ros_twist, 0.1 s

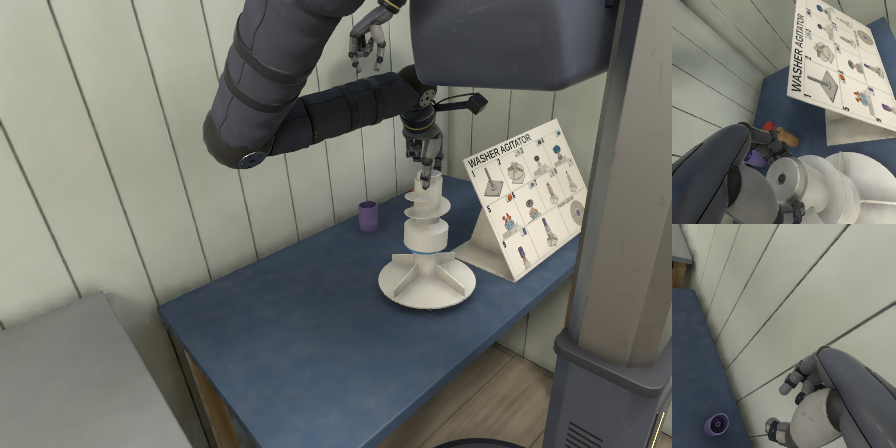R 591 -270 463, 0 0 -100, 82 57 0, 16, tips 15 25 124, 15 69 125, 6 43 74, -10 40 66, -22 39 60. L 304 -144 267, 5 5 -100, -46 89 3, 43, tips 15 -19 124, 25 -76 125, 5 -77 126, -10 -41 56, -22 -41 51. Base. Camera -217 512 587, 71 -55 -44, -65 -75 -11

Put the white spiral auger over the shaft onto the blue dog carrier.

right_twist: {linear: {x: 0.000, y: 0.000, z: 0.000}, angular: {x: 0.00, y: 0.00, z: 0.00}}
right_gripper: {position: 0.017}
right_thumb: {thumb_x: 0.000, thumb_y: 0.000, thumb_z: 0.000}
right_index: {index_x: 0.000, index_y: 0.000, index_z: 0.000}
right_middle: {middle_x: 0.000, middle_y: 0.000, middle_z: 0.000}
right_ring: {ring_x: 0.000, ring_y: 0.000, ring_z: 0.000}
right_little: {little_x: 0.000, little_y: 0.000, little_z: 0.000}
left_twist: {linear: {x: 0.019, y: 0.022, z: 0.007}, angular: {x: -0.14, y: 0.14, z: -0.22}}
left_gripper: {position: 0.028}
left_thumb: {thumb_x: 0.000, thumb_y: 0.000, thumb_z: 0.000}
left_index: {index_x: 0.000, index_y: 0.000, index_z: 0.000}
left_middle: {middle_x: 0.000, middle_y: 0.000, middle_z: 0.000}
left_ring: {ring_x: 0.002, ring_y: -0.009, ring_z: -0.002}
left_little: {little_x: 0.000, little_y: 0.000, little_z: 0.000}
cmd_vel: {linear: {x: 0.000, y: 0.000}, angular: {z: 0.00}}
